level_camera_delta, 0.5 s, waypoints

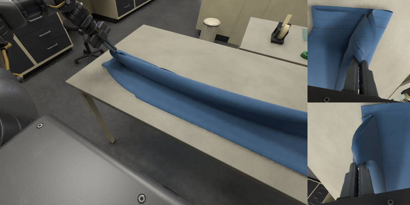R 530 353 224, -6 85 52, -41 46 -79, 3. L -204 397 654, 49 85 19, 49 -45 74, 4. Base. Head 30 52. Camera 494, 0 79 62, 100 0 0

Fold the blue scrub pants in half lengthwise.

R473534454504464494499 L492520488507536499499 B500500500
